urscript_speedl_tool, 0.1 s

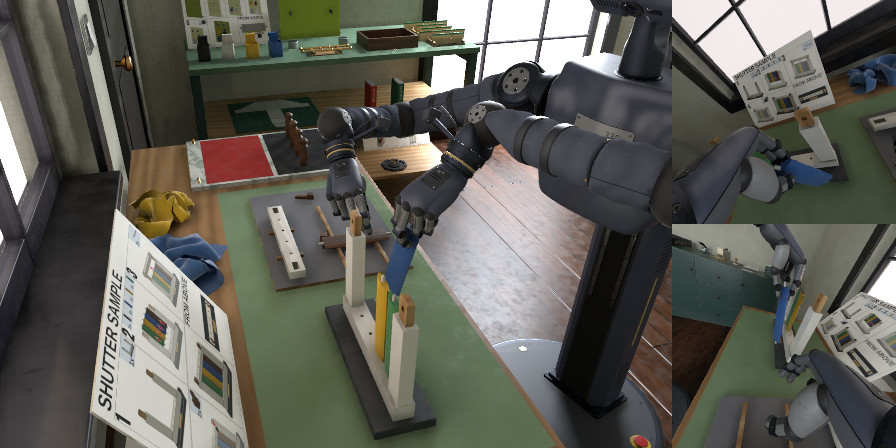R 58 610 995, 31 94 -16, -11 -14 -98, 56, tips 15 12 124, 23 82 125, 6 82 125, -10 41 65, -22 40 59. L 121 517 796, -12 99 6, 80 6 60, 4, tips 15 -36 124, 23 -56 125, 6 -55 125, -10 -42 57, -22 -42 51. Base. Camera 718, 0 52 85, 100 0 0

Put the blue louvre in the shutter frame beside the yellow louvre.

speedl(in_tool([-0.048, -0.155, 0.063, 0.55, -0.61, -0.68]), a=5) # right
rq_move(108) # right
set_thumb([0.000, 0.000, 0.000]) # right
set_index([0.000, 0.000, 0.000]) # right
set_middle([0.000, 0.000, 0.000]) # right
set_ring([0.000, 0.000, 0.000]) # right
set_little([0.000, 0.000, 0.000]) # right
speedl(in_tool([-0.044, -0.076, -0.008, -0.09, -0.54, 0.72]), a=5) # left
rq_move(255) # left
set_thumb([0.000, 0.000, 0.000]) # left
set_index([0.000, 0.000, 0.000]) # left
set_middle([0.000, 0.000, 0.000]) # left
set_ring([0.000, 0.000, 0.000]) # left
set_little([0.000, 0.000, 0.000]) # left
set_base([0.000, 0.000, 0.00])
